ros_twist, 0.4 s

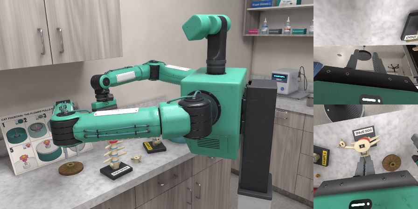R 554 21 232, -13 6 -99, 42 91 0, 4. L 623 205 155, -34 31 -89, -67 -74 0, 38. Base. Camera -117 1036 679, 36 -89 -28, -93 -37 -3

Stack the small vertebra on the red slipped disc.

right_twist: {linear: {x: -0.001, y: 0.000, z: -0.023}, angular: {x: 0.00, y: 0.00, z: 0.00}}
right_gripper: {position: 0.000}
left_twist: {linear: {x: 0.000, y: 0.000, z: 0.000}, angular: {x: 0.00, y: 0.00, z: 0.00}}
left_gripper: {position: 0.038}
cmd_vel: {linear: {x: 0.000, y: 0.000}, angular: {z: 0.000}}
